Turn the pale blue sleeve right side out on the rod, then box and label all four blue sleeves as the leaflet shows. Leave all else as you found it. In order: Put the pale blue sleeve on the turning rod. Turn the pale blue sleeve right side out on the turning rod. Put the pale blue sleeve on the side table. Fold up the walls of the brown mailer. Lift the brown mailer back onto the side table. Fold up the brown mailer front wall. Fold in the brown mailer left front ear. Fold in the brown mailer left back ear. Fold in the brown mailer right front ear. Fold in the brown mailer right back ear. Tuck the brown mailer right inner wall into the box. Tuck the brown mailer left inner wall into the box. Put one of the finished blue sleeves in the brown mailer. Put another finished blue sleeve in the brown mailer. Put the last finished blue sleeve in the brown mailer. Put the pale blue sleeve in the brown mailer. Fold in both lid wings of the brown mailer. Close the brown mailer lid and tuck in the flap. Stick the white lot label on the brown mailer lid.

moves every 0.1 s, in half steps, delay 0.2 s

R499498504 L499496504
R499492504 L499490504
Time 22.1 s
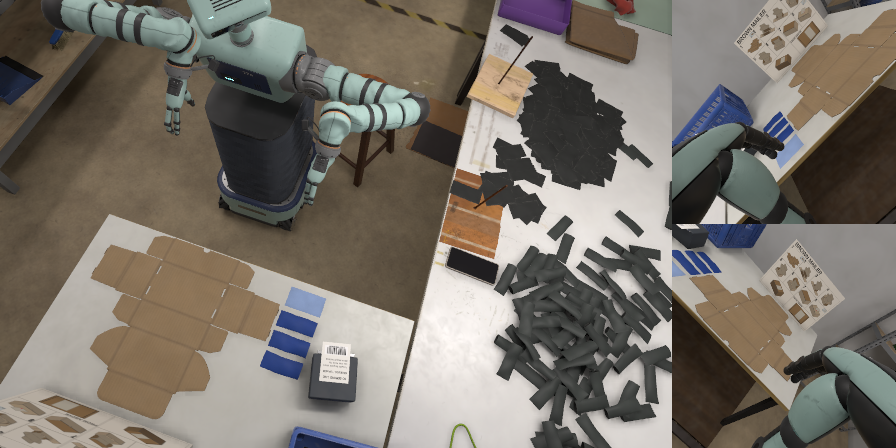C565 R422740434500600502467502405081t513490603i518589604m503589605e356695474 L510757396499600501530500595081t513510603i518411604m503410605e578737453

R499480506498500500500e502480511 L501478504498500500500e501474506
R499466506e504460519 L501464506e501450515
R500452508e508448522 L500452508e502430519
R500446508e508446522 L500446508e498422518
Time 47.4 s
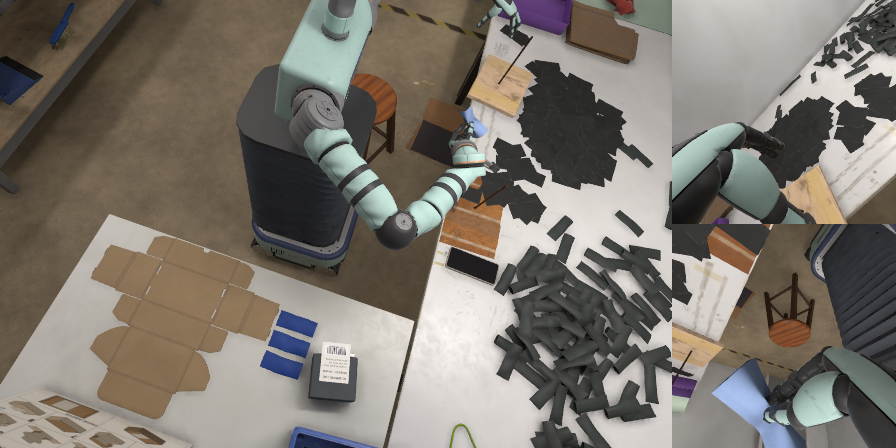C565 R618740441548490587456584533000t512531606i519541605m504540606e552713347 L641719518500600499404500529081t513510603i518411604m503410605e566660575

R500496490514510519500
R498496489514510519500
R501496488515508517500
R501496486515508517500
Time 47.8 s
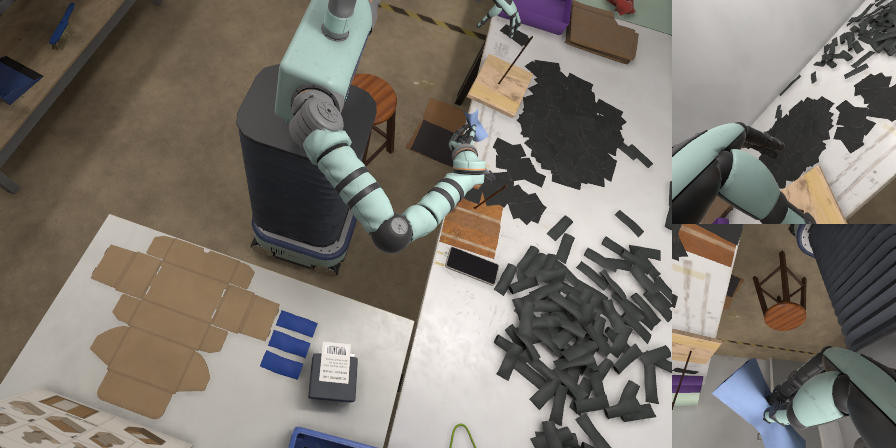C565 R619739439556489582448572545000t512531606i519541605m504540606e550716346 L641719518500600499404500529081t513510603i518411604m503410605e566660575

R501498486514508519500
R501498486514508519500
R499498485514510519500
R499498484512510519500
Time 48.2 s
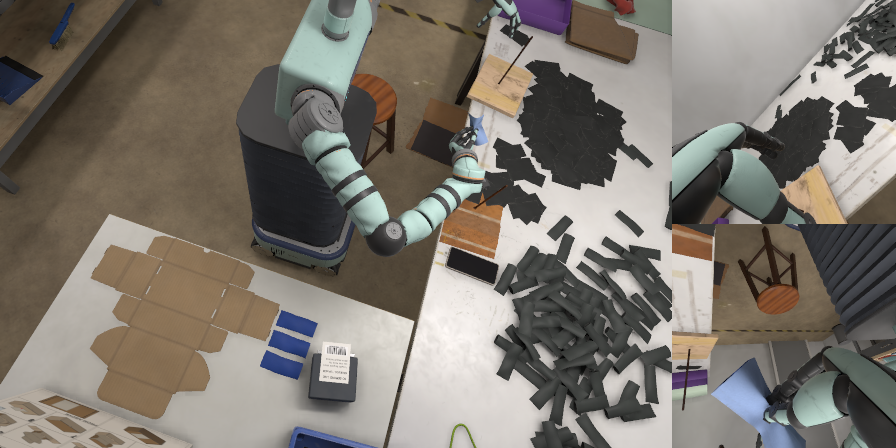C565 R620739436561489578442561554000t512531606i519541605m504540606e548718345 L641719518500600499404500529081t513510603i518411604m503410605e566660575

R499498484512508519500
R499498484514508519500
R499498484517508518500
R497498483515508517500
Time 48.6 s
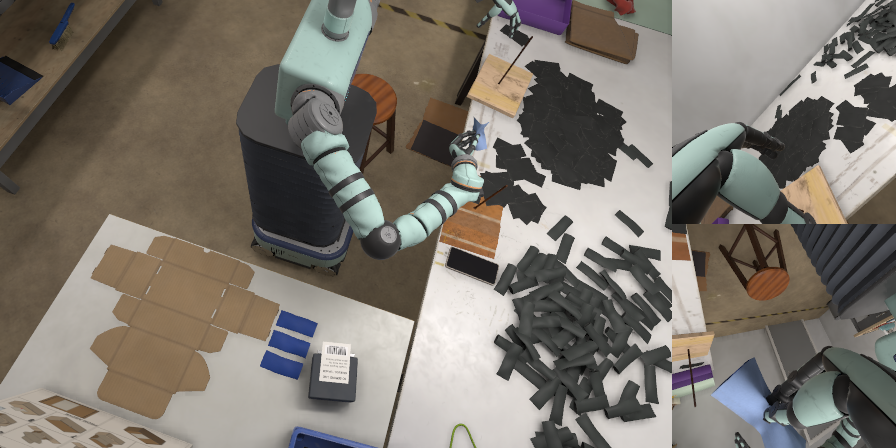C565 R620739433568491573438546564000t512531606i519541605m504540606e545720344 L641719518500600499404500529081t513510603i518411604m503410605e566660575

R497500483514506519500
R498500481514506519500
R498500481517508518500
R498500481517508518500
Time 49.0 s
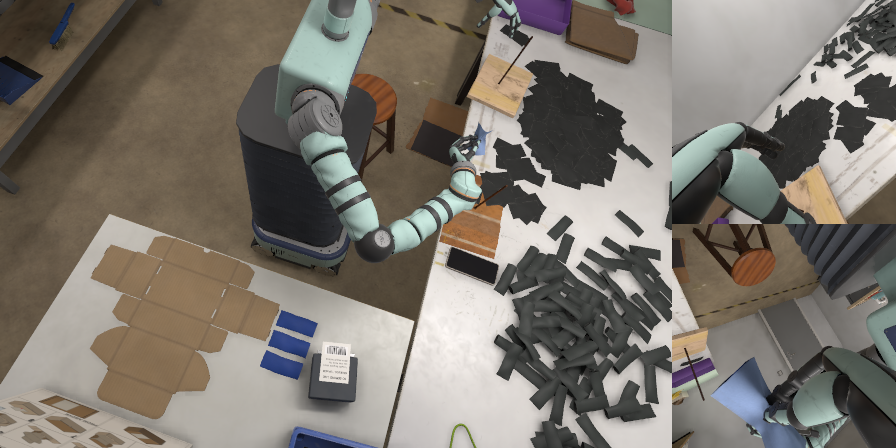C565 R621740428574494567436526572000t512531606i519541605m504540606e541724343 L641719518500600499404500529081t513510603i518411604m503410605e566660575

R498502481515506517500e491504496
R498502481515506517500e491504496
R499500484513506515500
R499498487510504512500
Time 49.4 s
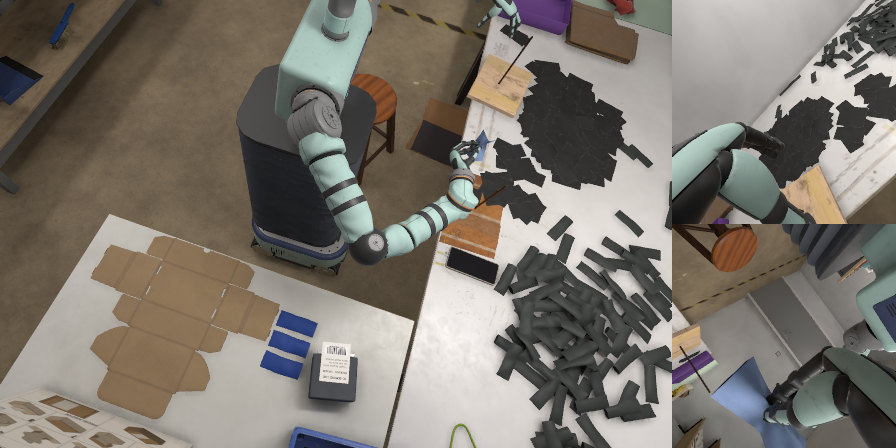C565 R621741424578498563438509578000t512531606i519541605m504540606e538726342 L641719518500600499404500529081t513510603i518411604m503410605e566660575

R497498493
hold
hold
hold
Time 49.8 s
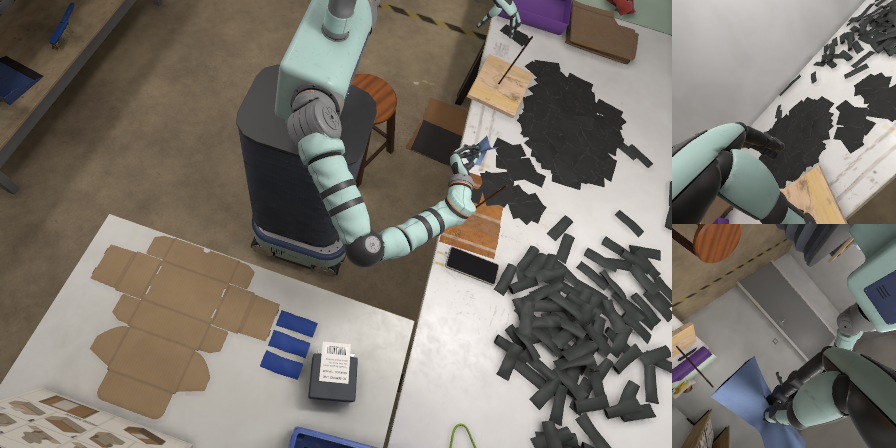C565 R621741422579500561439500579000t512531606i519541605m504540606e537726341 L641719518500600499404500529081t513510603i518411604m503410605e566660575

hold
hold
R500498502
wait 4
L500500502500502498500
L505506505501506494500
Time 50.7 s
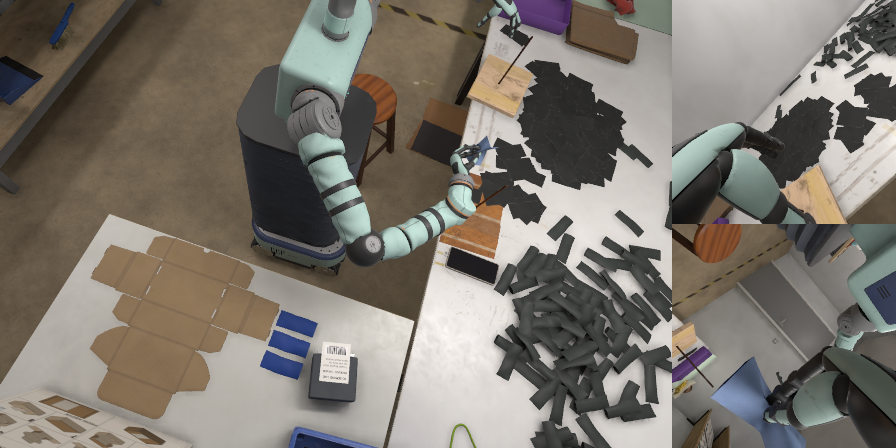C565 R621741422579500561439500579000t512531606i519541605m504540606e538726342 L641719518500600499404500529081t513510603i518411604m503410605e566660575

L510514510502512490500
L515522515505518487500
R498496502 L518532520506522483500
L520538523508526479500
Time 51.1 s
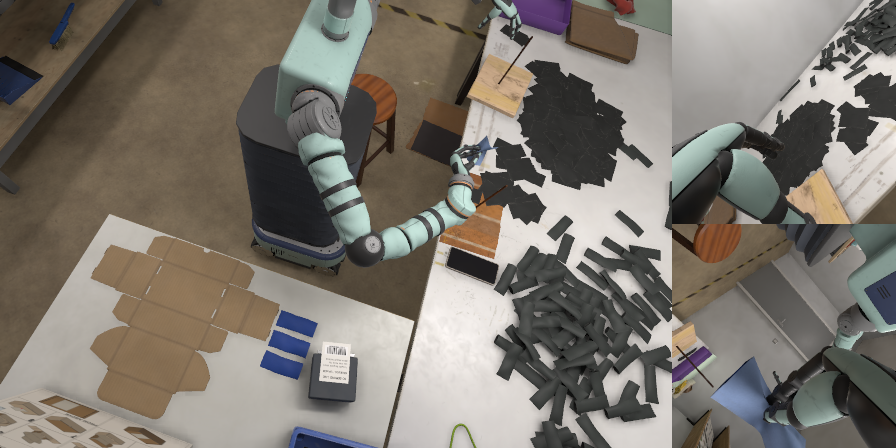C565 R621741422579500561439500579000t512531606i519541605m504540606e538726342 L644723520506600501407506537081t513510603i518411604m503410605e567664578

L519546525510532473500
L517552524511536468500
L511558527514540464500
L502560527516542463500e484574536
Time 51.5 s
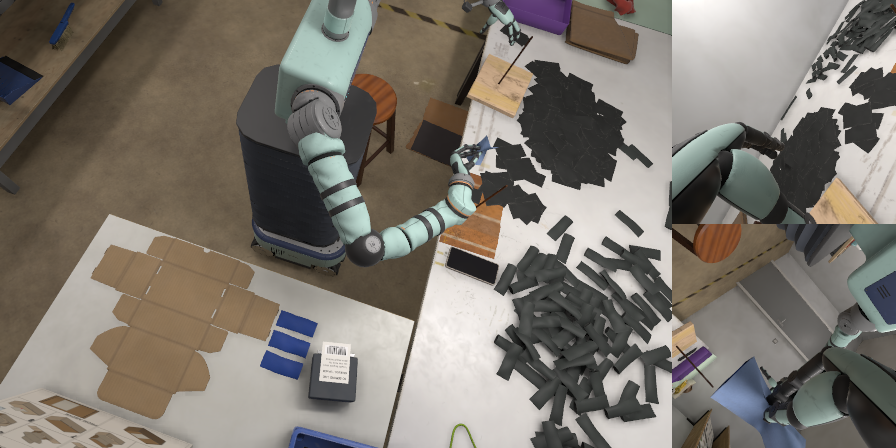C565 R621741422579500561439500579000t512531606i519541605m504540606e538726342 L650733525526596504421519559081t513510603i518411604m503410605e567676585

L497560524517540459500e479574532
L496554520515534456500e475582530
L496546509509528457500e472594527
L497542495504526462500e480600516
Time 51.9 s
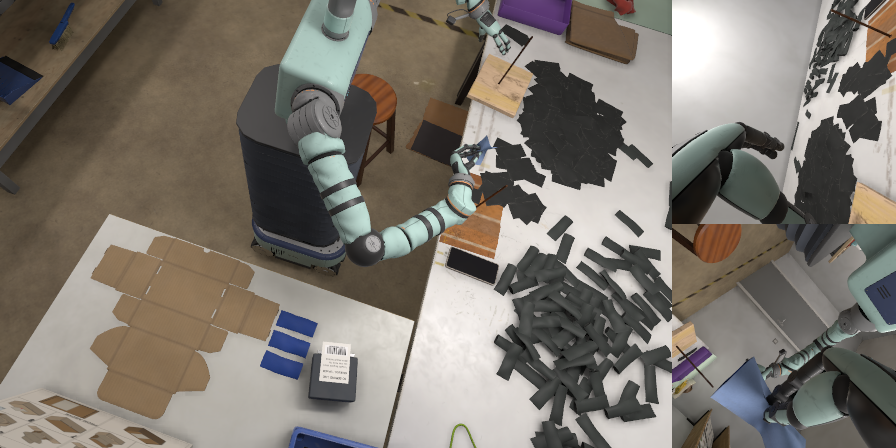C565 R621741422579500561439500579000t512531606i519541605m504540606e538726342 L652746530555583503450530581081t513510603i518411604m503410605e563693592

L495546476504526464500e487608503
L489550455504526464500e493612492
L480550430503530466500e497608483
L470554412503534468500
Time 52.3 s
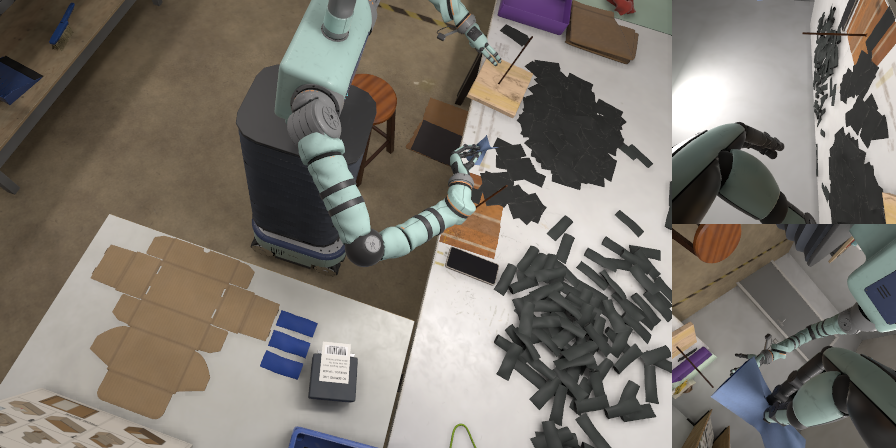C565 R621741422579500561439500579000t512531606i519541605m504540606e538726342 L652756524576565492477538589081t513510603i518411604m503410605e559716594

L463552394504538470500
L454548380506540471500e516596452
L446544370508540471500e516592444
L440538367508542471500e519584439
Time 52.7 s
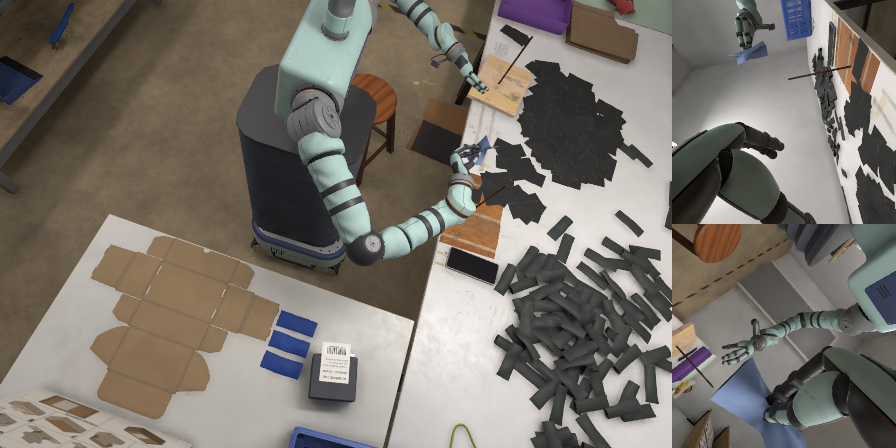C565 R621741422579500561439500579000t512531606i519541605m504540606e538726342 L646767505584548474507537592081t513510603i518411604m503410605e560734588

L436530366508542471500e520574433
L434522369510538473500e521564431
L432514375510536473500e523554431
L434510386510534473500e520546435
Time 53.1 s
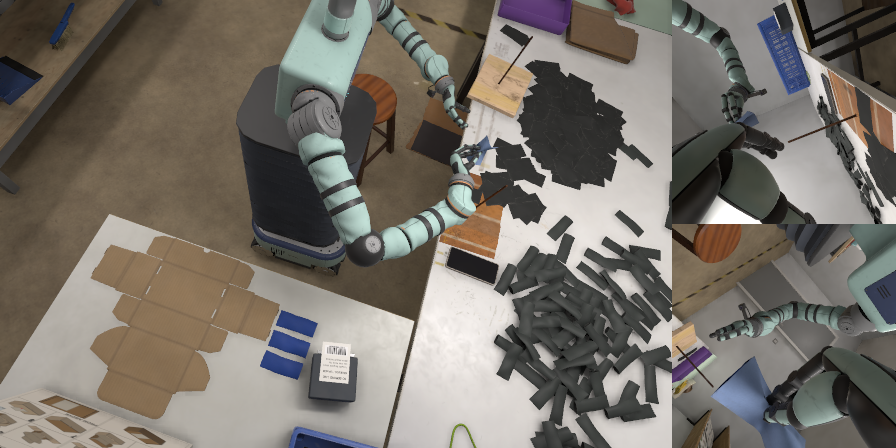C565 R621741422579500561439500579000t512531606i519541605m504540606e538726342 L631775470581530449545524586081t513510603i518411604m503410605e564757571

L438506399509530475500e519538439
L443502412507526477500e516528444
L450498426506522481500e513522450
L457496442506518483500e511516459
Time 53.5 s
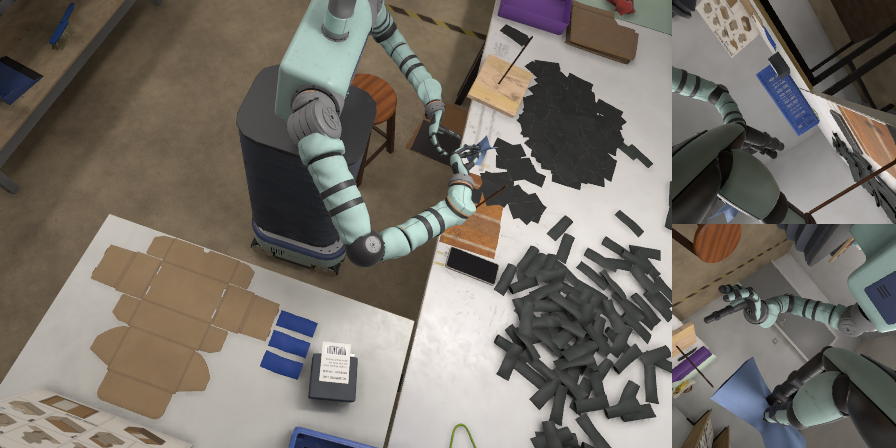C565 R621741422579500561439500579000t512531606i519541605m504540606e538726342 L618777449573520435565510576081t513510603i518411604m503410605e567764561

L466496458505514487500e509512469
L478494471502508490500
L487496485501504494500
hold
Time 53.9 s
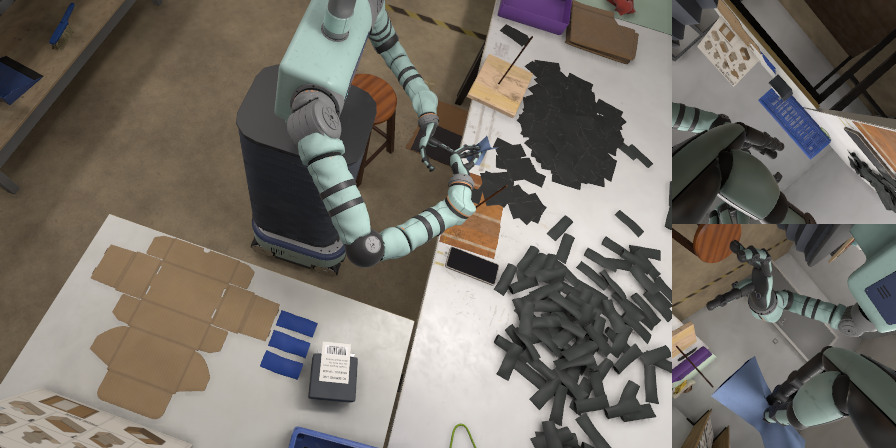C565 R621741422579500561439500579000t512531606i519541605m504540606e538726342 L609776436567513427574498567081t513510603i518411604m503410605e569769550

hold
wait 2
L498496500
L498494502
hold
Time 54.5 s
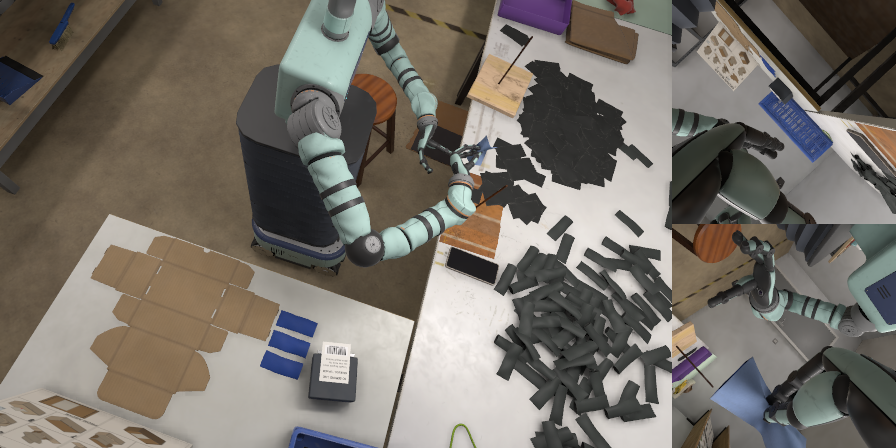C565 R621741422579500561439500579000t512531606i519541605m504540606e538726342 L609776435566513426575497567081t513510603i518411604m503410605e569769550

hold
L498496502
hold
B505500500
B517499500
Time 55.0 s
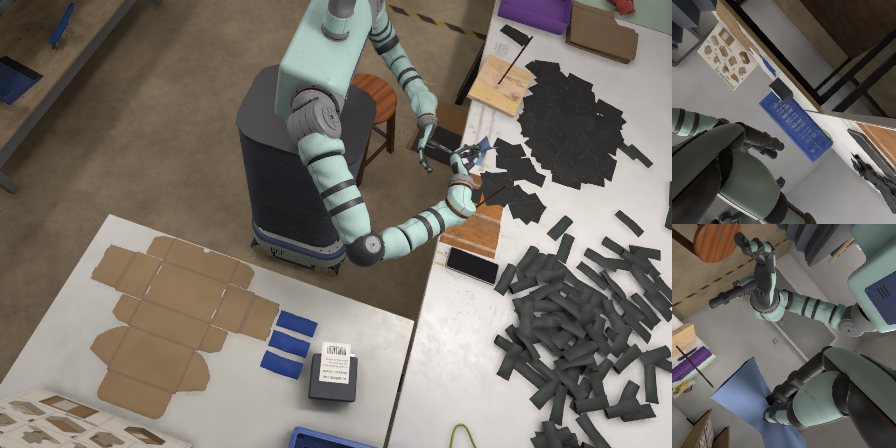C565 R621741422579500561439500579000t512531606i519541605m504540606e538726342 L608776436566513426575497567081t513510603i518411604m503410605e569769550

B531499500
R511504496502500502500 B543499500
B549499499
B549499499
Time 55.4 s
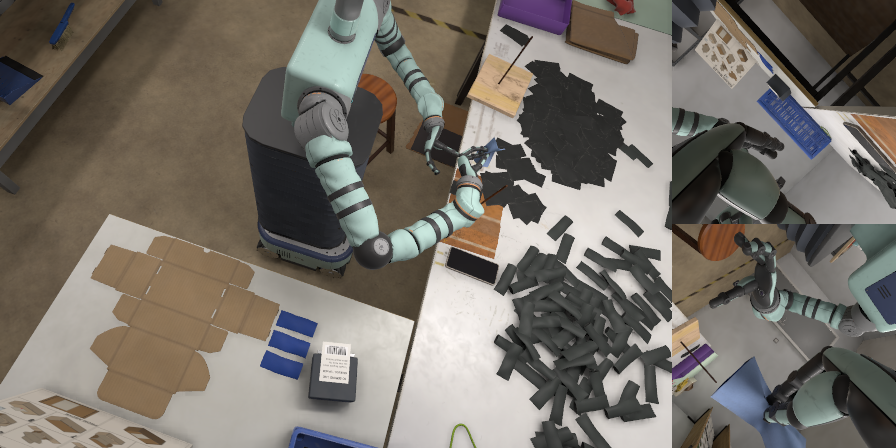C565 R629740419579499561439500579000t512531606i519541605m504540606e545726339 L616775433566513426574497567081t513510603i518411604m503410605e576768548

B543499500
B530499500
B514499500
hold
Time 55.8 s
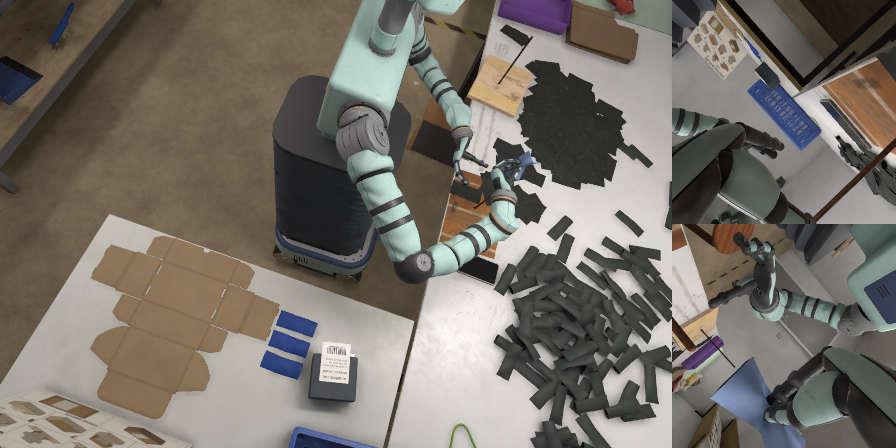C565 R652742412580500561439499579000t512531606i519541605m504540606e566726332 L639777425566514426575497566081t513510603i518411604m503410605e598769541

hold
hold
hold
hold
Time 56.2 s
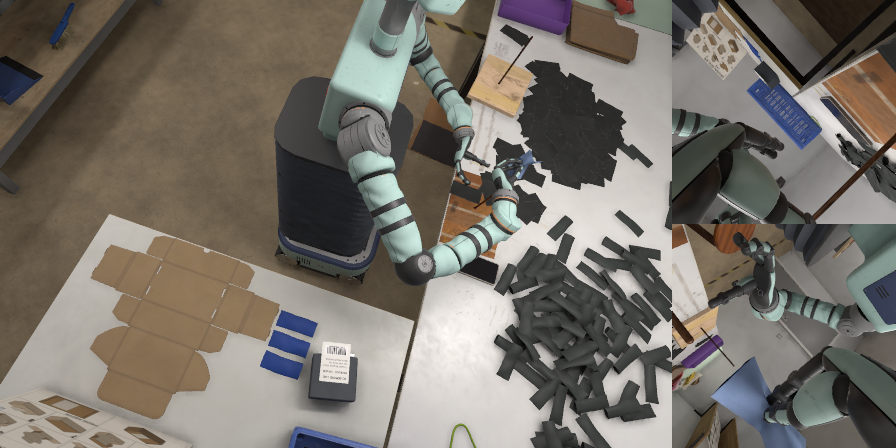C565 R649741412579499561439500579000t512531606i519541605m504540606e567726331 L637775426566513426575497566081t513510603i518411604m503410605e598769540

hold
hold
hold
hold
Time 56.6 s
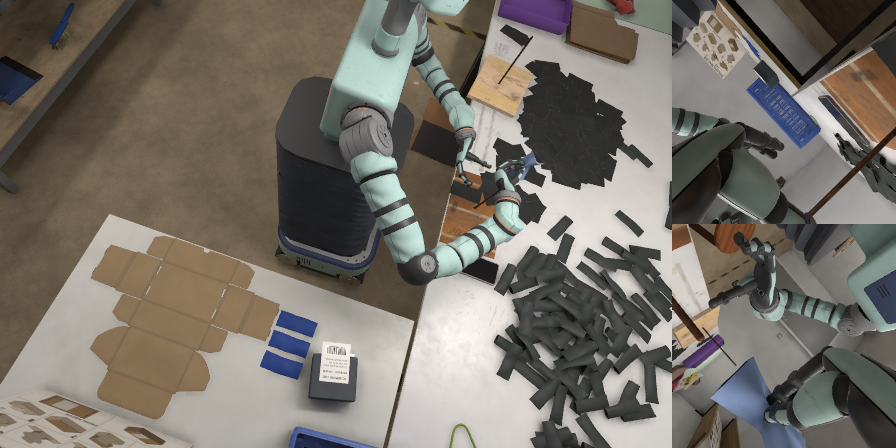C565 R651741412580500561439499580000t512531606i519541605m504540606e567726332 L638776425566513426575497566081t513510603i518411604m503410605e599769540

hold
R498514491 L506502493t500499500i500501500m500502500
R491530484 L509504486t500493501i500507501m500507500
R488534481 L507504485t500491501i500512501m500512500
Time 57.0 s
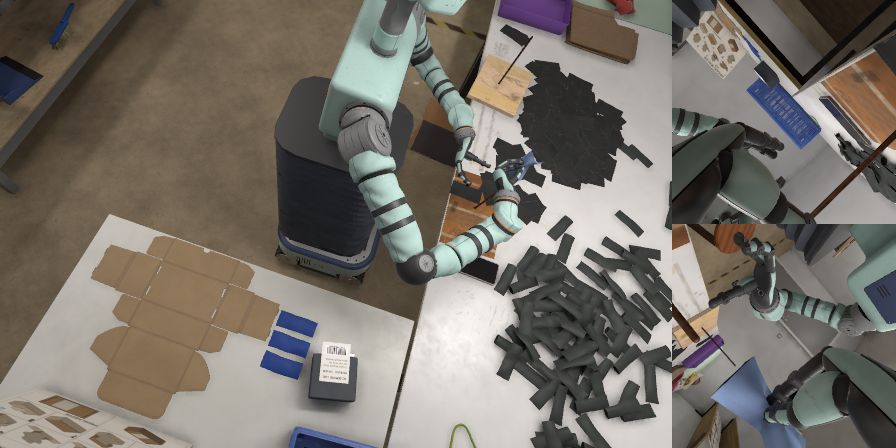C565 R650742412580500561439499580000t512531606i519541605m504540606e567726332 L638776425566513426575497567081t513510603i518411604m503410605e599769540

R488532481 L506504489502500500500t500490501i500509501m500512500
R492518490 L508504490t500488500i500509500m500512500
L509504488t500488500i500511500m500512500
R500498502 L507506487t500489500i500510500m500512500
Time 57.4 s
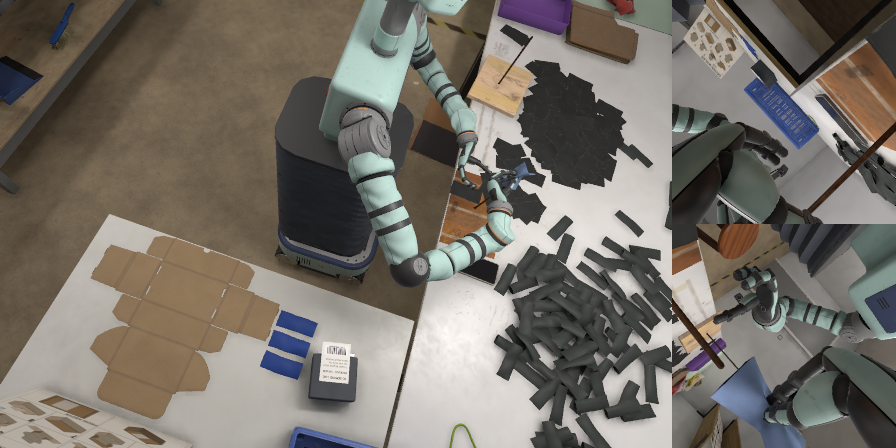C565 R648749407579500561439499579000t512531606i519541605m504540606e564730331 L641778422566514426575497566061t513498605i518424606m504425605e601769536

L507504487502500502500t500488500i500511500m500512500
L506502489t500489500i500512500m500512500
L506502489t500490500i500512500m500505500
Lt500492500i500506500m500505500
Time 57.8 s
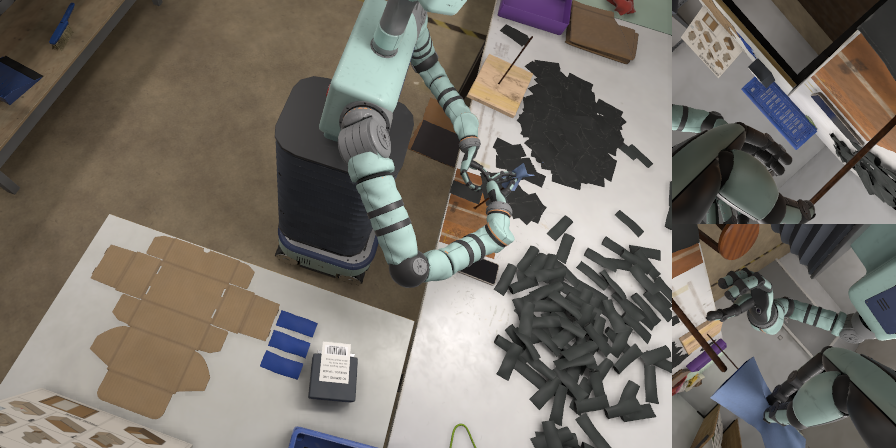C565 R649750407580500561439499580000t512531606i519541605m504540606e564730332 L643779419566515426575497566032t513484605i518438606m504440605e603769533

L500498500t500496500i500504500
Lt500499499i500503499m500501499
Lt501492498i500507498m500503499
Lt500499500i500499500m500501500
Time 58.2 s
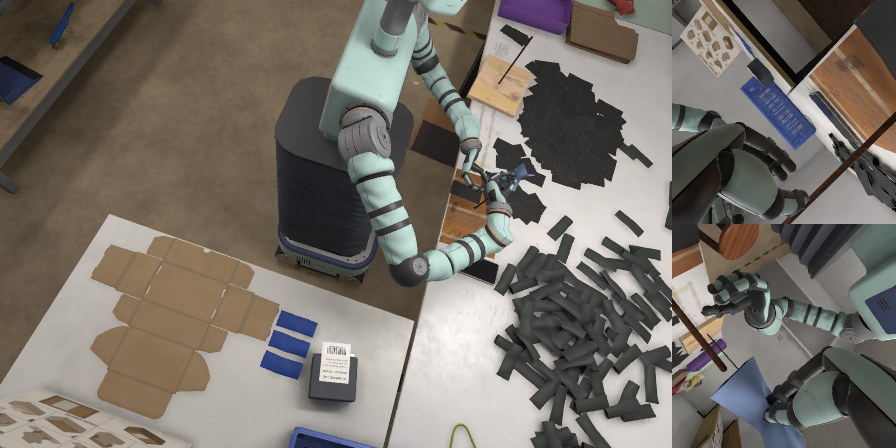C565 R648750407580500561439499580000t512531606i519541605m504540606e564730331 L643780418566515426575497566019t513477605i518446606m504445605e603770532

Li500498501
Li500497501
hold
R500498510489500502500
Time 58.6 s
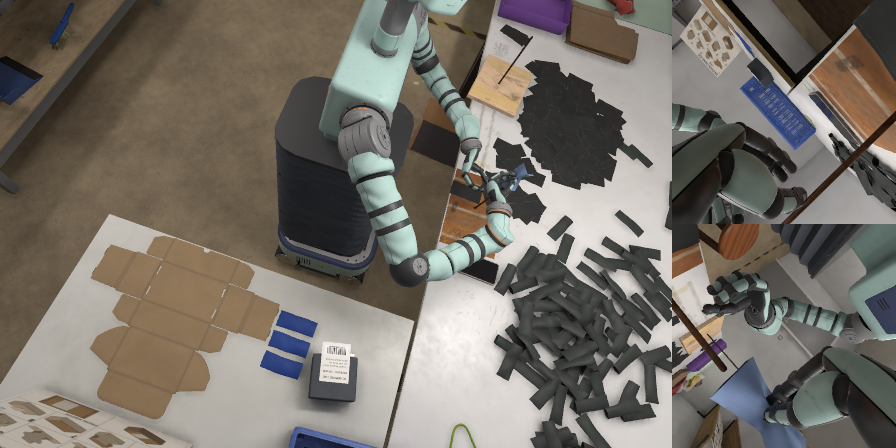C565 R648750407580500561439499580000t512531606i519541605m504540606e564730331 L643780418566515426575497566017t513475604i518446606m504446605e603770532

R502498521476500505500
R503498525470500508500
R503498525467502509500
R503498525465502509500
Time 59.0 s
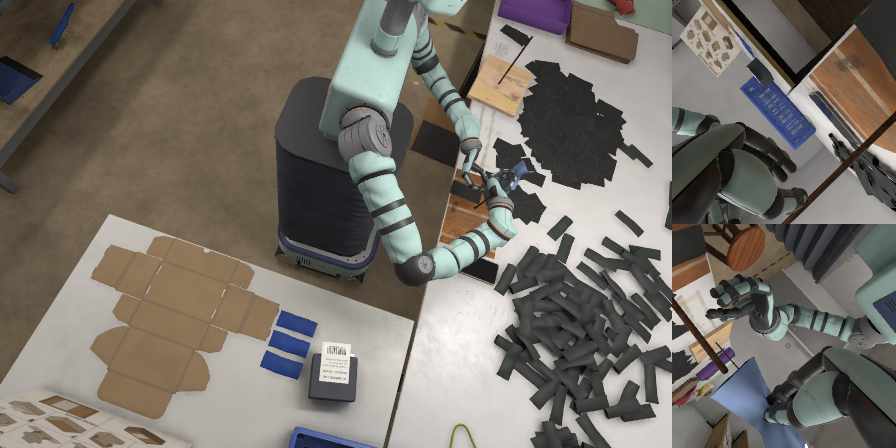C565 R649750410579511560439508579000t512531606i518541605m504540606e567723331 L643780418566515426575497566018t513476604i518446606m504446605e603770532

R500500527465500509500
R500502529465500509500
R502502529465500509500
R502502527467500509500
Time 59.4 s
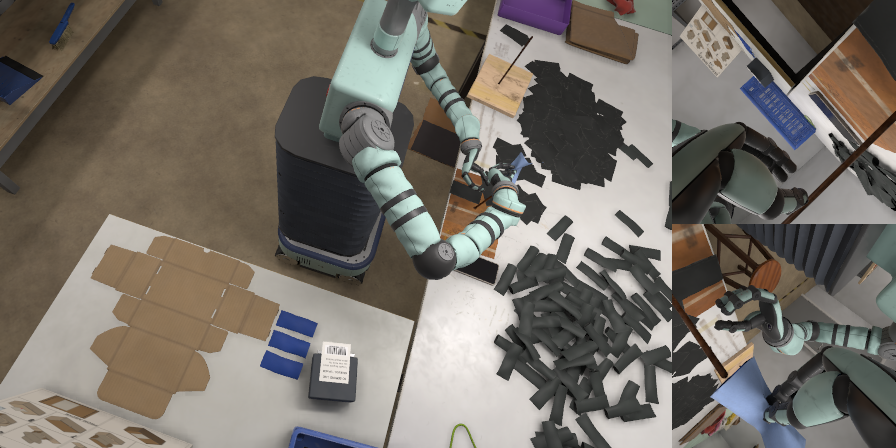C565 R650752416579530554439524575000t512531606i518541605m504540606e575709332 L643780418566515426575497566018t513476604i518446606m504446605e603770532

R503502525470502508500
R498506518476502505500
R496510509487500503500 L498496500
R495508503
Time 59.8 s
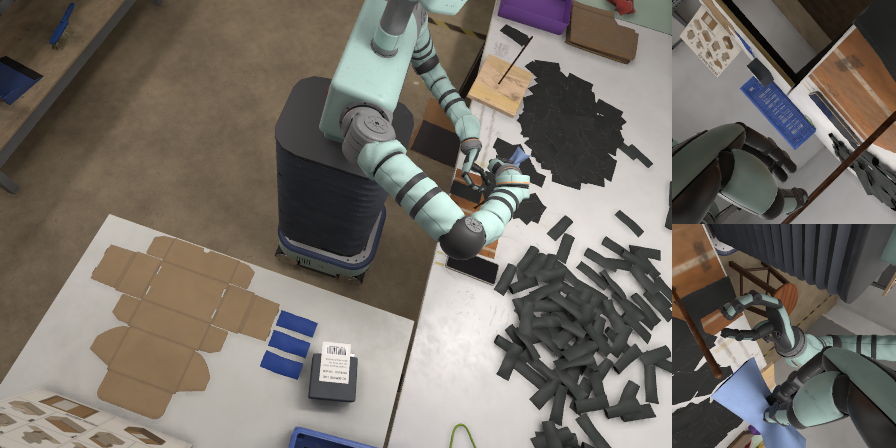C565 R651754420577545545438537570000t512531606i518541605m504540606e584694338 L643780418566515426575497566018t513476604i518446606m504446605e603770532

hold
hold
hold
R498494502
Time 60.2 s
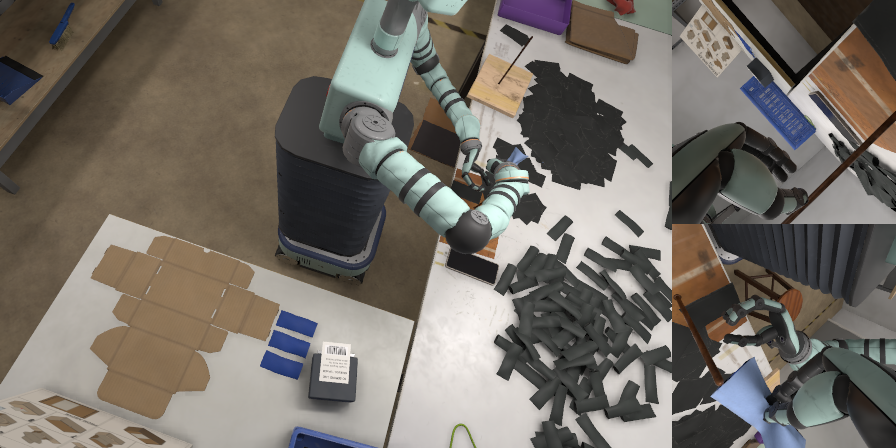C565 R650756420577546544438538569000t512531606i518541605m504540606e585693339 L643780418566515426575497566018t513476604i518446606m504446605e603770532

R498490500
hold
hold
hold
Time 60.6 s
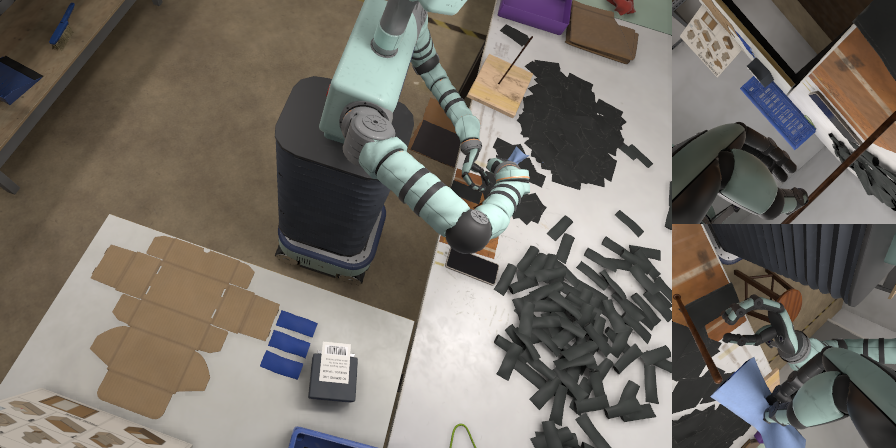C565 R650755420577547544438538569000t512531606i518541605m504540606e585693339 L643780418566515426575497566018t513476604i518446606m504446605e603770532

R498498500
R496498499
R496500499
R496500499
R495500497
R495498495
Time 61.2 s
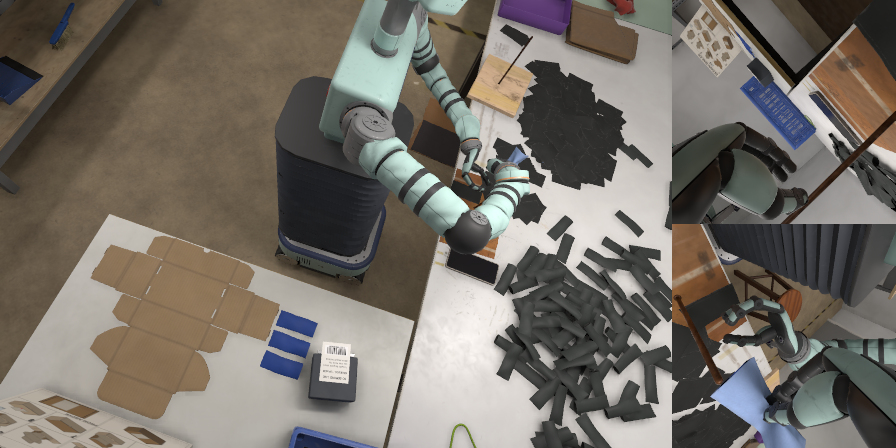C565 R650755420577547544438538569000t512531606i518541605m504540606e584693339 L643780418566515426575497566018t513476604i518446606m504446605e603770532

R495498493
R493498494
R495498497
hold
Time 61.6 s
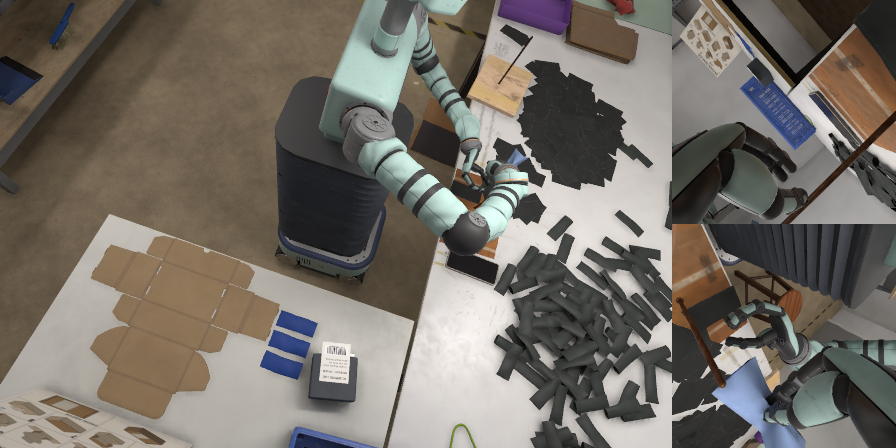C565 R649756418577546544438538569000t512531606i518541605m504540606e583693338 L643780418566515426575497566018t513476604i518446606m504446605e603770532

hold
hold
R500496502
R502494500
R500494500
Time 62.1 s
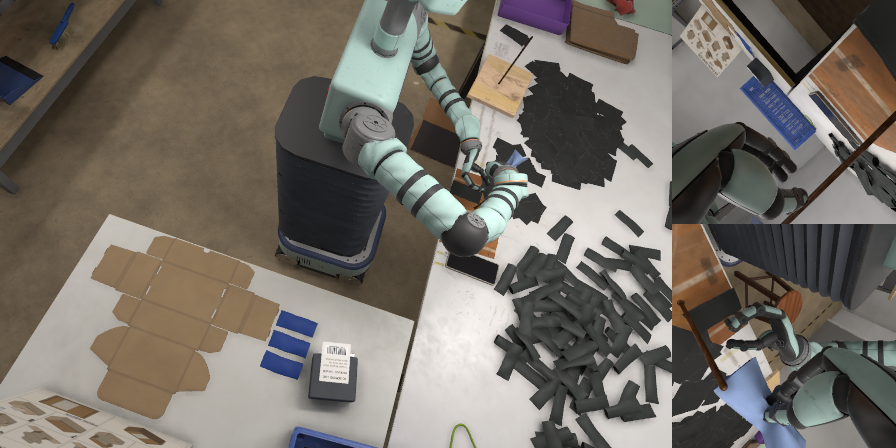C565 R649756418577547544438538569000t512531606i518541605m504540606e583693338 L643780418566515426575497566018t513476604i518446606m504446605e603770532

hold
hold
R500496500
R500494498
hold
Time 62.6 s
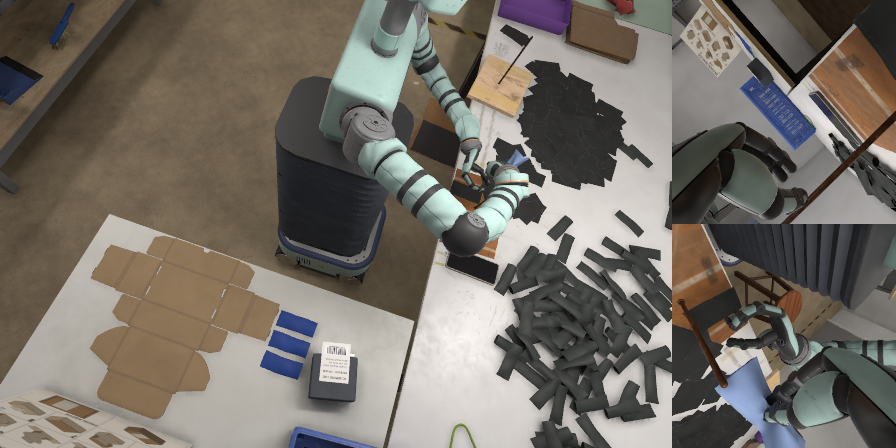C565 R650755418577547544438538569000t512531606i518541605m504540606e583693338 L643780418566515426575497566018t513476604i518446606m504446605e603770532

hold
hold
R498496502
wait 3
R498496500
R498494500
hold
hold
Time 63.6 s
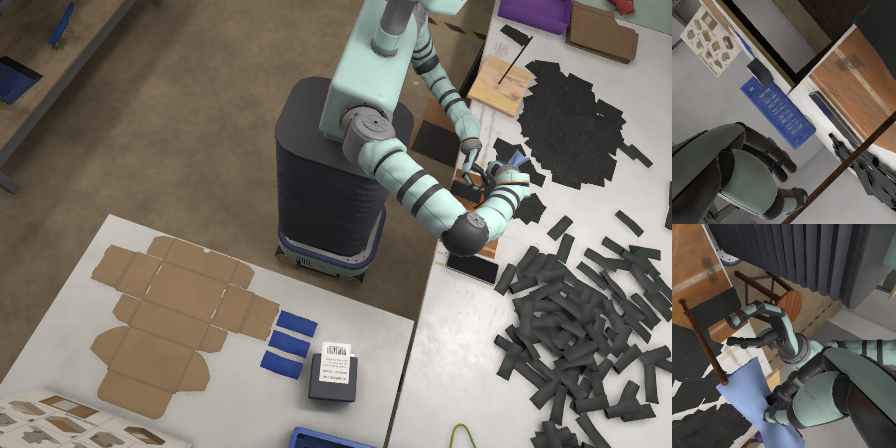C565 R650755417577547544438538569000t512531606i518541605m504540606e583693337 L643780418566515426575497566018t513476604i518446606m504446605e603770532

hold
R503492507502500500500
R506486509506500499500
R504488499519500496500
R501490484530500492500
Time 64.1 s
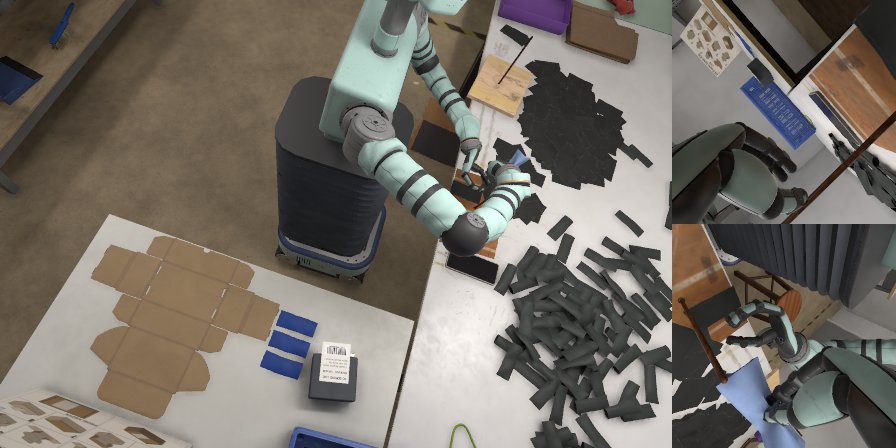C565 R650753418577546545438537569000t512531606i518541605m504540606e583694338 L643780418566515426575497566018t513476604i518446606m504446605e603770532

R502492472535500489500
R504492472535498489500
R503494474537498489500
R503494476537500489500
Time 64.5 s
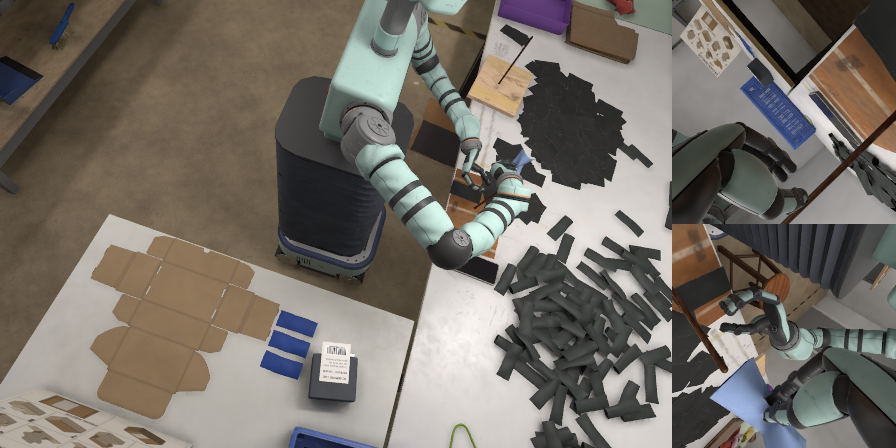C565 R652751415578531554439524575000t512531606i518541605m504540606e575710332 L643780418566515426575497566018t513476604i518446606m504446605e603769532

R503494476537500489500
R503494476537500489500
R502496482530500492500
R502498488520500494500
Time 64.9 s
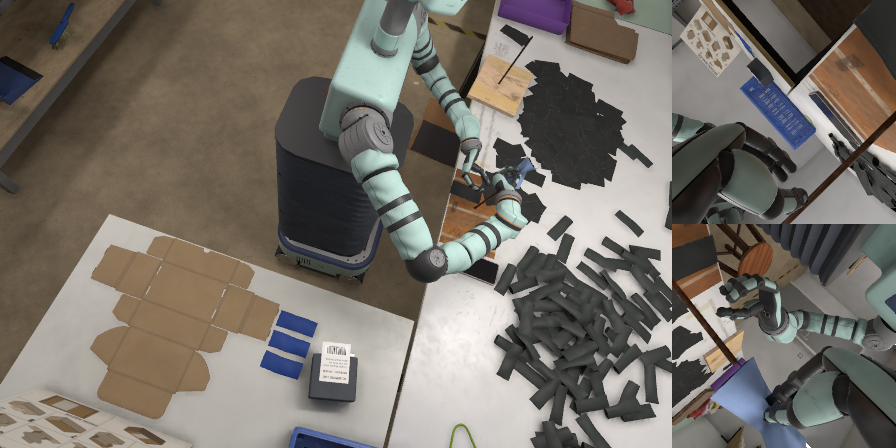C565 R653750410579511560439507579000t512531606i518541605m504540606e569726332 L643780418566515426575497566018t513476604i518446606m504446605e603769532

R499502496511500496500
R498504502
R497502503
hold
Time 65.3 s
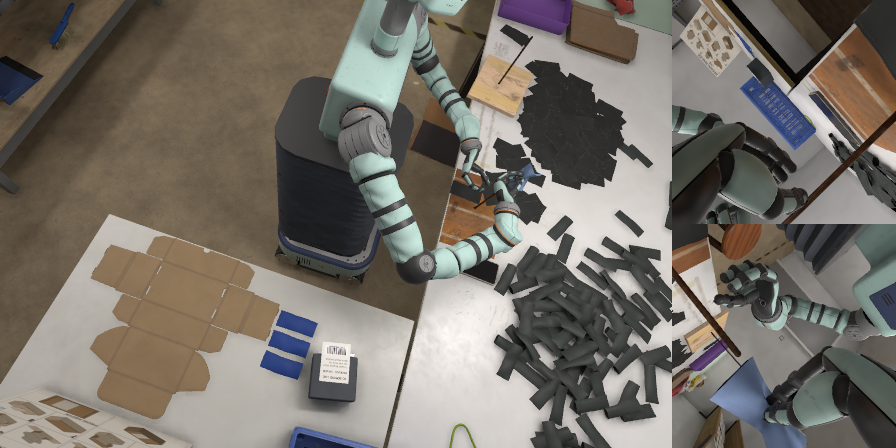C565 R653750407579500561439499579000t512531606i518541605m504540606e567731334 L643780418566515426575497566018t513476604i518446606m504446605e603769532

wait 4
R500498502
R500500502
R500500502
R501500504
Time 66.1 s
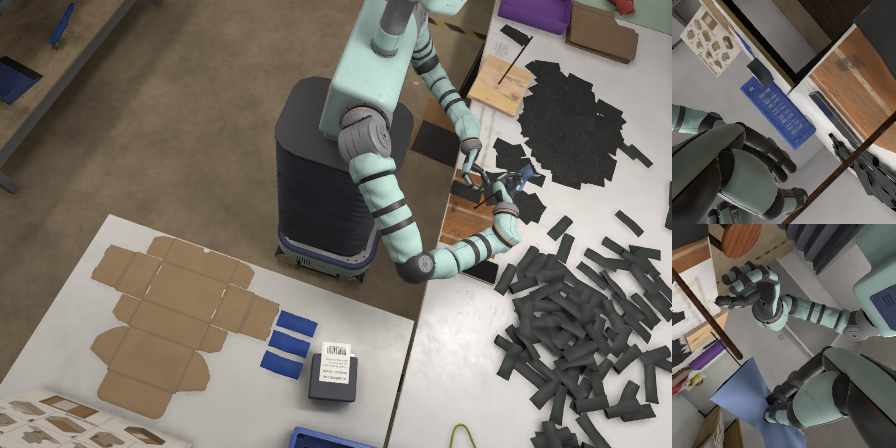C565 R653750407579500561439499579000t512531606i518541605m504540606e568731334 L643780418566515426575497566018t513476604i518446606m504446605e603770532

R499500504
hold
hold
hold
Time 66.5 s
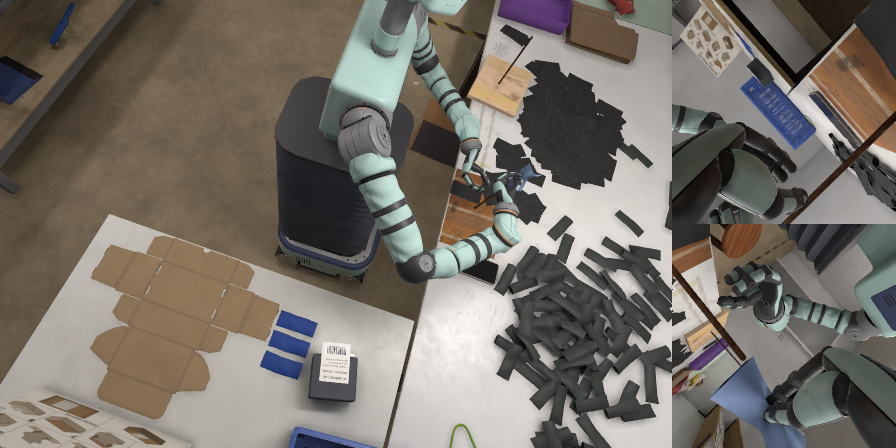C565 R654751408579500561439499579000t512531606i518541605m504540606e568732334 L643780418566515426575497566018t513476604i518446606m504446605e603770532

R498496500
hold
R498498500
R498500500
R498502502
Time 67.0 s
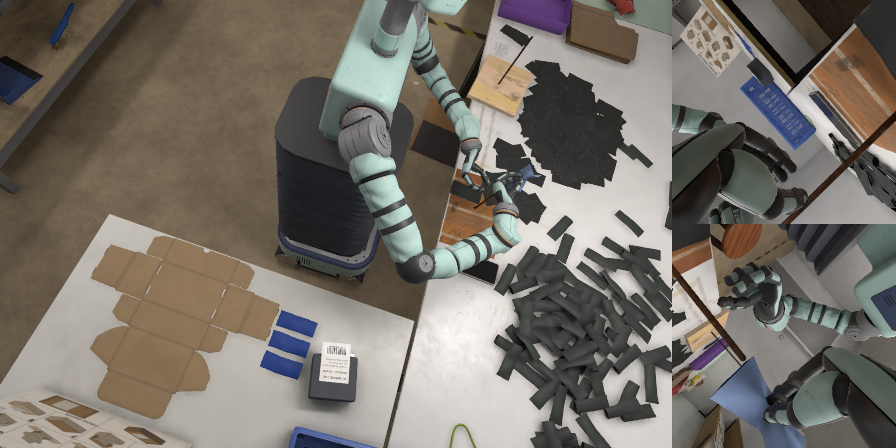C565 R654751407580500561439499580000t512531606i518541605m504540606e568732334 L643780418566515426575497566018t513476604i518446606m504446605e603770532

hold
hold
hold
R500500502
R500504502
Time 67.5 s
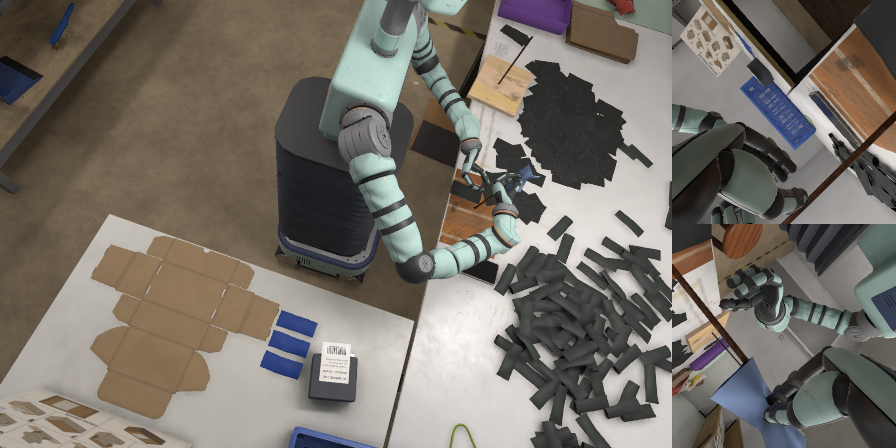C565 R654752407579500561439499579000t512531606i518541605m504540606e568732334 L643780418566515426575497566018t513476604i518446606m504446605e603770532

R498506502
R494506501
R494508499
R494510499
